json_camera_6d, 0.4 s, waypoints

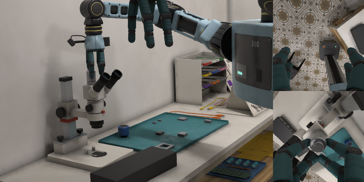R -141 -63 1554, 4 98 20, -21 -19 96, 26, tips 18 -21 131, 19 21 131, -19 6 126, -19 -6 126. L 26 -108 911, 5 98 20, -28 -18 94, 112, tips 19 66 131, 19 -66 131, -19 -66 131, -19 66 131. Base. Camera 567, -5 -98 -20
{"right": {"position": [-0.141, -0.063, 1.554], "rotation": [-0.977, 0.082, -0.198, -0.210, -0.185, 0.960], "gripper": 0.026, "thumb": [0.018, -0.021, 0.131], "index": [0.019, 0.021, 0.131], "middle": [-0.019, 0.006, 0.126], "ring": [-0.019, -0.006, 0.126]}, "left": {"position": [0.026, -0.108, 0.911], "rotation": [-0.958, 0.107, -0.266, -0.282, -0.183, 0.942], "gripper": 0.112, "thumb": [0.019, 0.066, 0.131], "index": [0.019, -0.066, 0.131], "middle": [-0.019, -0.066, 0.131], "ring": [-0.019, 0.066, 0.131]}, "base": [0.000, 0.000, 0.000]}

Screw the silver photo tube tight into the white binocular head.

{"right": {"position": [-0.143, -0.060, 1.541], "rotation": [-0.852, -0.074, 0.518, 0.522, -0.196, 0.830], "gripper": 0.011, "thumb": [0.019, -0.008, 0.127], "index": [0.018, 0.001, 0.123], "middle": [-0.019, 0.004, 0.124], "ring": [-0.019, -0.003, 0.124]}, "left": {"position": [0.026, -0.108, 0.910], "rotation": [-0.958, 0.106, -0.266, -0.282, -0.182, 0.942], "gripper": 0.112, "thumb": [0.019, 0.066, 0.131], "index": [0.019, -0.066, 0.131], "middle": [-0.019, -0.066, 0.131], "ring": [-0.019, 0.066, 0.131]}, "base": [0.000, 0.000, 0.000]}
